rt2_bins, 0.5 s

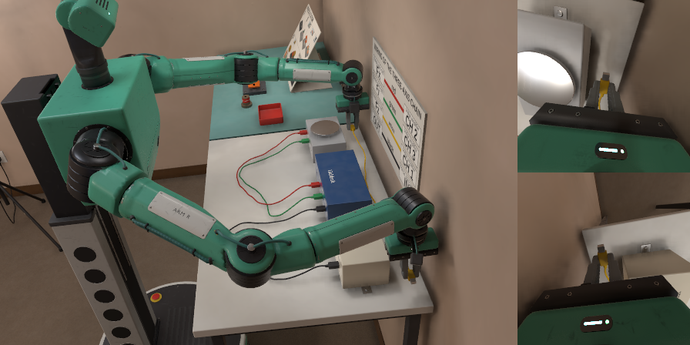R 771 -341 77, 5 0 -100, -100 0 -5, 16. L 775 367 77, 0 -1 -100, 100 0 0, 16. Base. Camera 471 -1113 983, -3 81 -58, 99 -4 -12

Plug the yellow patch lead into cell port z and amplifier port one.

0 116 128 175 128 128 128 253 118 128 177 128 128 128 254 128 128 128
